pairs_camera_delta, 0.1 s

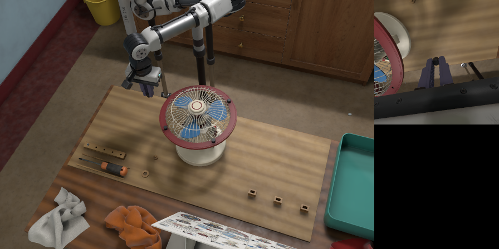R -136 -112 1403, 8 56 82, -95 -21 23, 11. Base. Camera 1297, -8 -56 -83

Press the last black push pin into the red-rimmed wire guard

position x=+50 y=-25 z=-18 rotation rx=-1.4 ry=-10.9 rz=-16.4 grip=-11 | base forward=+0 left=+0 turn_left=+0.0
